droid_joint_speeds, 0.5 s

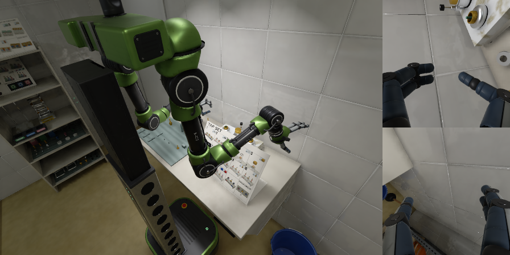R joints 23 -1 120 -6 -99 -5, 539 -436 294, 78 -37 -50, 51 -9 86, 126, tips 0 -75 146, 12 74 147, -12 74 147. L joints 14 1 92 30 -70 -69, 603 180 192, 68 -69 -24, -7 27 -96, 42, tips 0 30 129, 12 -29 131, -12 -29 131. Torso joints 770. Base. Camera -227 -632 939, 48 63 -61, 73 -67 -12

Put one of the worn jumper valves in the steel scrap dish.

[0.00, 0.00, 0.00, 0.00, 0.00, 0.00, 0.00, 0.000, 0.000, 0.000, 0.000, 0.000, 0.000, 0.000, 0.000, 0.000, -0.49, 0.29, -0.18, -0.81, -0.16, -0.43, 0.67, 0.000, 0.000, 0.000, 0.000, 0.000, 0.000, 0.000, 0.000, 0.000, 0.000, 0.000, 0.000, 0.000]
